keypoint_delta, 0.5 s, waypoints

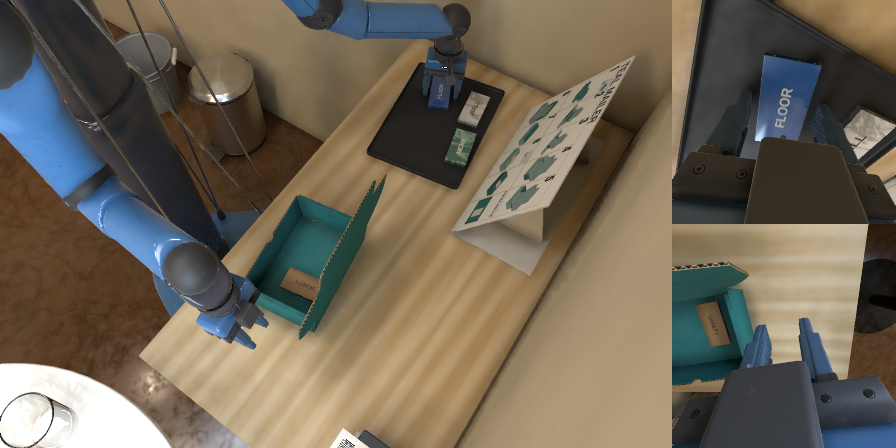R -184 917 282, 23 97 -12, -45 0 -89, 32. L 222 1091 965, 0 100 1, 98 0 -21, 66. Base. Camera 1912, -4 88 47, 100 4 0

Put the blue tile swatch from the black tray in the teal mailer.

R500500500 L499501500491500502510500498 B500500500
